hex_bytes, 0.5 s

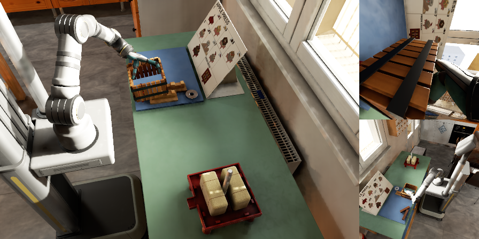R -146 852 929, 19 68 -71, 98 -14 13, 81, tips 1 -12 99, 18 110 89, 3 109 93. Base. Camera 987, 1 78 63, 100 -1 0

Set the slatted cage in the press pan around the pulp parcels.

79E7F47A28AF81C73F000800800800800800800800800800800800800
